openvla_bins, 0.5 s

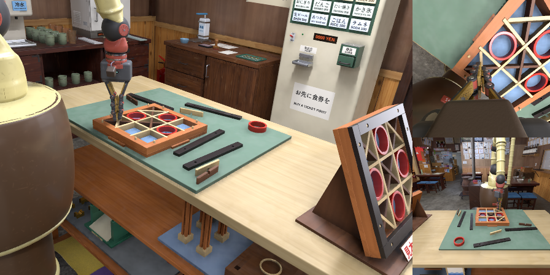R -295 -78 1152, -8 90 42, 99 4 11, 0. Base. Camera 507, 8 -90 -42

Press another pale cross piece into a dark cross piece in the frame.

128 134 131 128 128 128 1 128 128 128
